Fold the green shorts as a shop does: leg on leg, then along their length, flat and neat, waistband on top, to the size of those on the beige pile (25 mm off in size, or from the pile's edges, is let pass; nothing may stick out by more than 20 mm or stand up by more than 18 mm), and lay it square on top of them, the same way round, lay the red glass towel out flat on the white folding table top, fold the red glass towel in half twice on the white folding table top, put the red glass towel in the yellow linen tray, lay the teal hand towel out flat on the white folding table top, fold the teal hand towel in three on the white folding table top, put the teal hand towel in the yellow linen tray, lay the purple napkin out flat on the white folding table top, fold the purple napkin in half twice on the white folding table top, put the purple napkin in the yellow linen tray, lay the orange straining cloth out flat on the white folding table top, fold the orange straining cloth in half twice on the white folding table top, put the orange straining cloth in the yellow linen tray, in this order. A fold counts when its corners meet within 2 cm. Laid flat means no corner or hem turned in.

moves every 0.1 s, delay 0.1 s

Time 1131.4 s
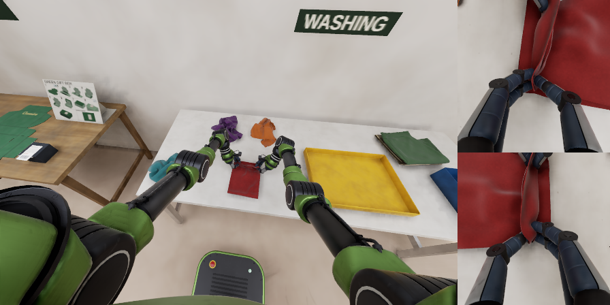C552 R545709384457586528514475596000t500492646i512504647m488507648e562630303 L513710391549586513486523404000t500508646i512494648m488493648e467618326 E508552

R500495507507500499500t500499499i500504499m500502499 L500494506508499499500t500502500i500498499m500498499
R501494508508500499500t500489499i500512499m500511499 L501493508509500498500t500511500i500489499m500489499
R501494509509500499500t500494500i500506500m500506500 L501492508509500498500t500506501i500494500m500494500
R501495508508500499500t500488500i500512500m500512500 L501493507508500499500t500512500i500488500m500488500
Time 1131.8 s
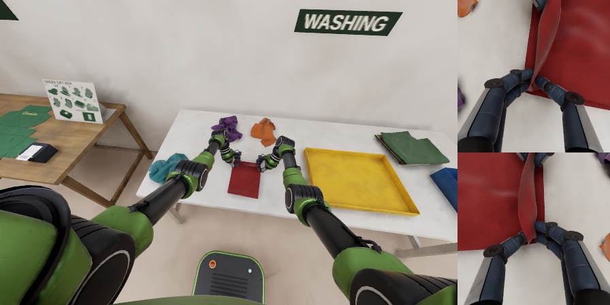C552 R545707387457584535514468594004t500489645i512510646m488510646e562632300 L513708394550584520486531406005t500512645i512490647m488490646e465625320 E508552

R500496506506500499500t500484500i500516500m500516500 L501495505507500499500t500516500i500483500m500484500
R500497503t500482500i500518500m500518500 Lt500517500i500482500m500483500
Rt500487500m500513500 L500498500
hold
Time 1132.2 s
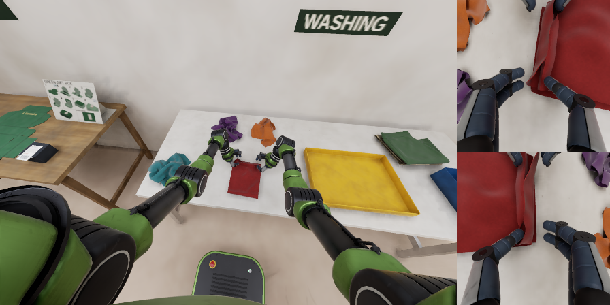C552 R546706390458581541513461591037t500472645i512526646m488526646e562634299 L513706397551582527487538409037t500528646i512474647m488474646e464629317 E508552

hold
hold
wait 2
L499498498
hold
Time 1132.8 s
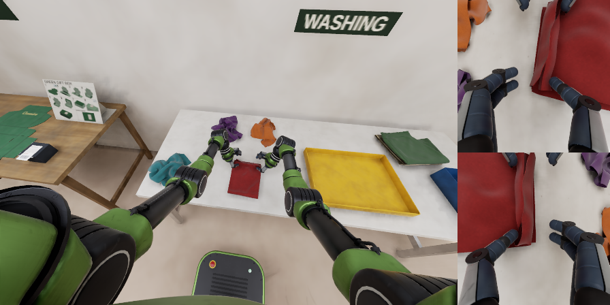C552 R546706390458581541513461591050t500466645i512533646m488533646e562634299 L513706397551581527487539409050t500534646i512467647m488467646e464629317 E508552

hold
hold
R500499498 L499499497
R499500497 Lt500499500
R499500496501500500500t500504500i500497500m500497500 L499501496501500500500t500495499i500503500m500503500
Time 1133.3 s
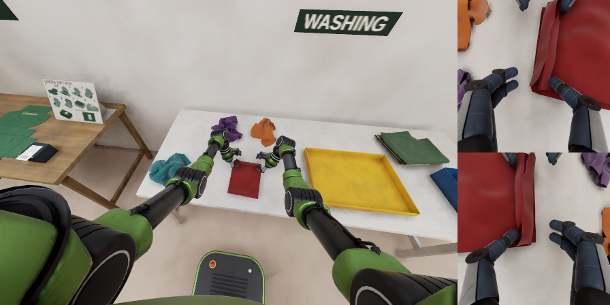C552 R546706390458581541513461591050t500466645i512533646m488533646e562634298 L513706396551581527487539409050t500534646i512467647m488467646e464630317 E508552

R499500496t500502500m500498500 L499502496t500496500
R499500497t500503500m500497500 L500503495502500500500m500502500
R499501497501499500500i500498500 L500503497t500494499i500506499m500505499
R499500499t500504500i500498500m500498500 L500502499t500499500i500501500m500501500
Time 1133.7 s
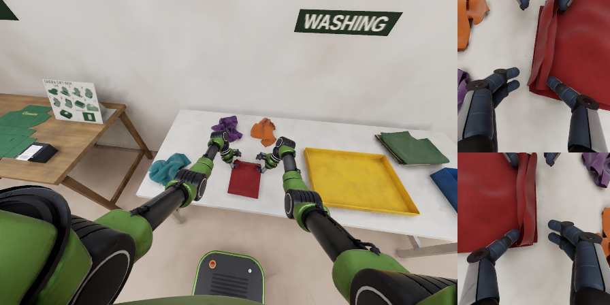C552 R546707389458581542513460591045t500468645i512531646m488531646e562635297 L513707395551581528487540409044t500530645i512469647m488470646e464632315 E508552

R500499501501500500500t500501500 L500500502501500500500t500495499i500504500m500504500
R500497503t500504500i500497500m500497500 L500498502t500500501i500501501m500502501
R500496502t500500501i500499500m500499500 L500496502t500497500i500502500m500502500
R500495502t500504500i500498500m500497500 L500496501t500501500m500501500
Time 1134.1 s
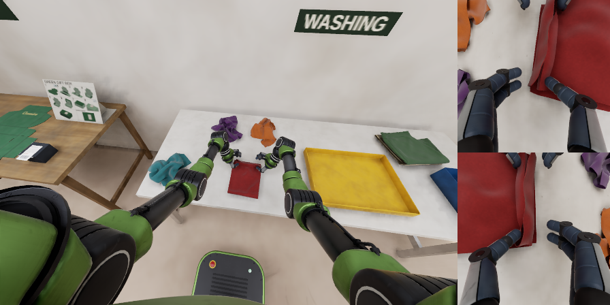C552 R546707390458580542513459590040t500471645i512529646m488529646e562635297 L513708396551581529487541410037t500527645i512473647m488473647e464631315 E508552

R500494502t500501500i500500501m500500501 L500495500t500500501
R500494502t500500499i500499500m500499500 L500496500t500501500i500502500m500501500
R500495502t500501500i500501500 L500496500i500500501m500499500
R500496503t500499500i500498500m500499500 L500496501t500496499i500503500m500503500
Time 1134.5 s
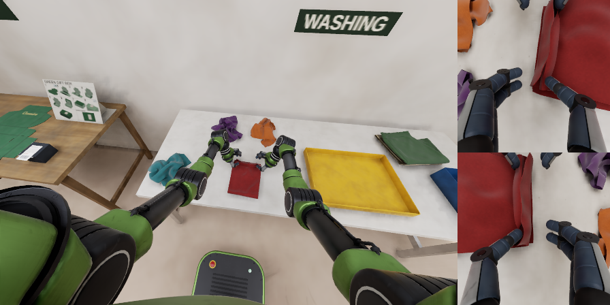C552 R546705391458580542513459590038t500472645i512528647m488528647e562634298 L514706397551581529487541410036t500527646i512474646m488474646e464631316 E508552

R500497503m500499500 L500496502t500498500i500502500m500502500
R500497503 Lt500496499i500503499m500503500
L500498501t500500501i500501500m500501500
R500498500 Lt500501500
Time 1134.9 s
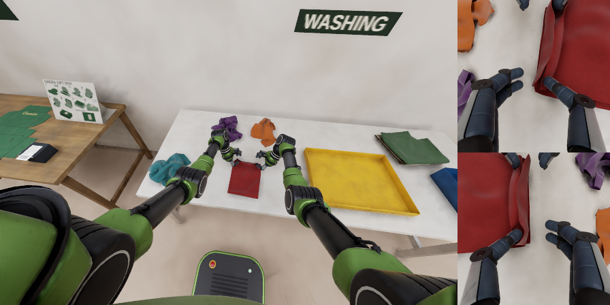C552 R546704392458580542513459590037t500472645i512526647m488527647e562633300 L514706398551581529487541410031t500524645i512476646m488476646e464630317 E508552

hold
Rt500501500
R500499499
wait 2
R500498497501500499500 L499497498501500500500
R499496495502500499500t500498500i500501500m500501500 L498496496502500500500t500501500i500499500m500498500
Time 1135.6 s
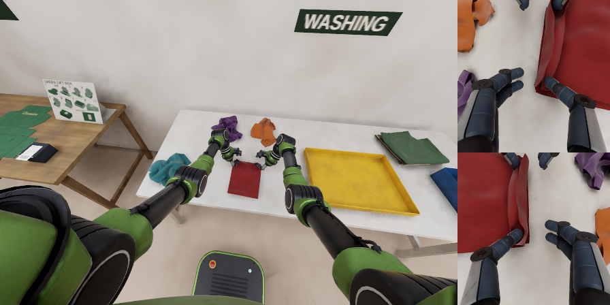C552 R546704392458580542513459590037t500473645i512526647m488527647e562632300 L514706398551581529487541410032t500525645i512476647m488476646e464629317 E508552

R498496492504500499500 L498495494503500499500
R498495489505500499500t500497500i500503500m500502500 L497494491505500499500t500502500i500498500
R498496489505500500500m500502500 L497495489
R498497489504500500500t500498500i500503500m500503500 L497496488504500499500i500498500m500499500
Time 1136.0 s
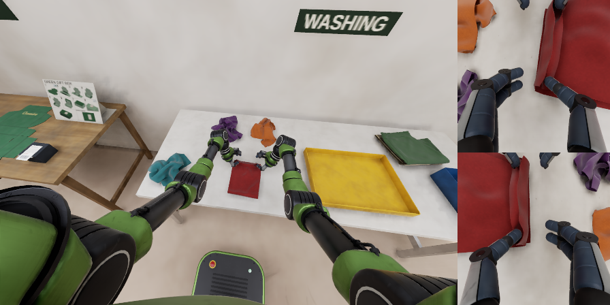C552 R546703390459579545513456589039t500471645i512527647m488527647e561637295 L513704397552579532487544411035t500526645i512475647m488474646e463634313 E508552

R498498491 L497498488t500501500
R498500492t500497500i500503500m500503500 L497500488t500501500m500499500
R498500494 L497500488i500499500m500499500
R498501494t500497500i500503500m500503500 L497501487t500501500i500499500m500498500
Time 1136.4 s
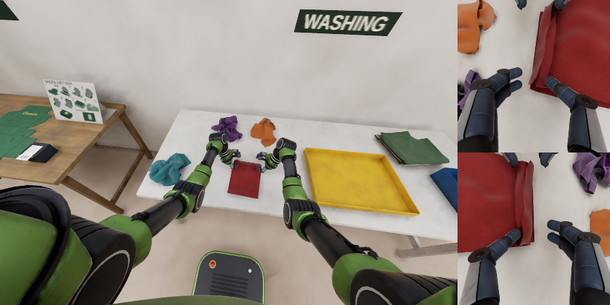C552 R543704386459578547511453587044t500469645i512530647m488530647e560643289 L510705391552578535489547413037t500528645i512473647m488474646e460641303 E508552

R499501496 L498501488m500499500
R499501496t500497500i500503500m500503500 L498502488
R499503498 L498502489
R499504499t500497500i500503500m500503500 L498505489
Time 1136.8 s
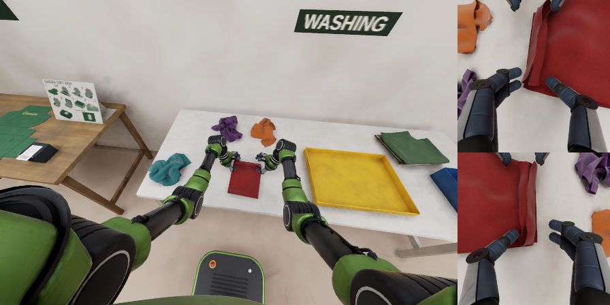C552 R542705384459578547511453587050t500466645i512533647m488533647e560644287 L509706387552578535489547413039t500529645i512473647m488472646e459644299 E508552

R499506500 L499507492
R499506500 L499509494
R500505501 L499508496
R500504501 L499506497
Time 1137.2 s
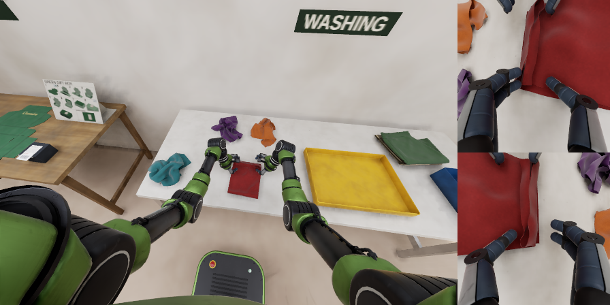C552 R542707385459578547511453587055t500464645i512535647m488535647e559643288 L509708384552578535489547413039t500529645i512472647m488472646e459646297 E508552

L500503498
L500501499
Lt500502501
hold
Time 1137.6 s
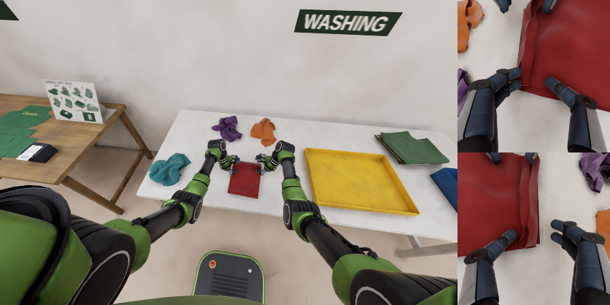C552 R542708385459578547511453587055t500463645i512535647m488535647e560643289 L509710384552578535489547412038t500527645i512472647m488472646e458646296 E508552

hold
R500499500
R500499501 Lt500503501
R500499503
R500499504
R500499505
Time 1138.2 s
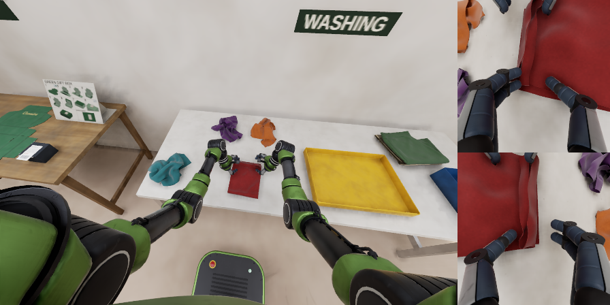C552 R542708386459578547511453587055t500463645i512535647m488535647e560642289 L509710384552578535489547412038t500528646i512472647m488472646e459646297 E508552

R500499505 Lt500503500
R500499505
R500499504 Lt500504500
R500499504
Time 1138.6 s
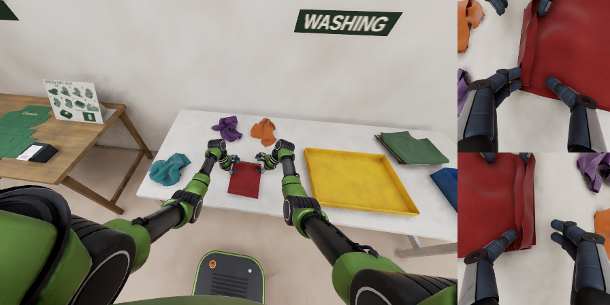C552 R542708388459578547511453587055t500463645i512535647m488535647e560641292 L509710384552578535489547412039t500528645i512472647m488472646e459646297 E508552

R500499504
R501498505
R501499505
R501499505
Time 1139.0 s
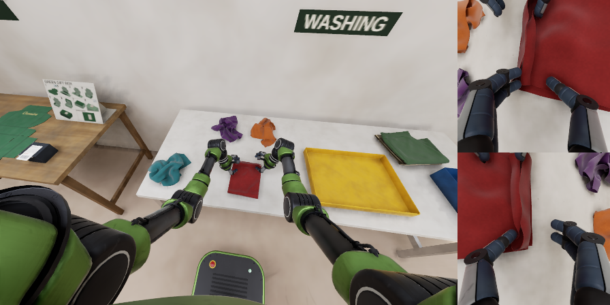C552 R542708390459578547511453587055t500463645i512535647m488535647e560639294 L509710384552578535489547412039t500529645i512472647m488472646e459646297 E508552

R500499504 Lt500504501
R500498504
hold
R500499501
